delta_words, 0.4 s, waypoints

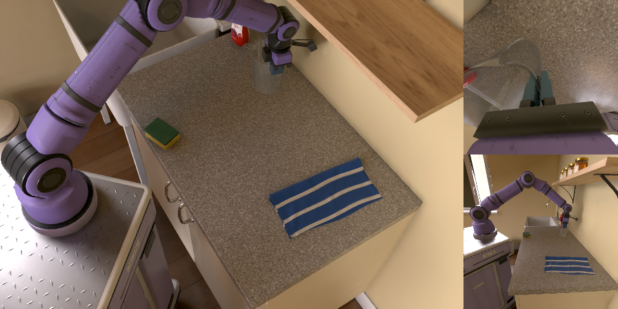R 130 1114 1095, -2 100 6, 27 6 -96, 6. Camera 1239, -1 82 57, 100 1 0

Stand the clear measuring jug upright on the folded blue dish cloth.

R right 6 up 37 near 11 tipaway 0 close 6
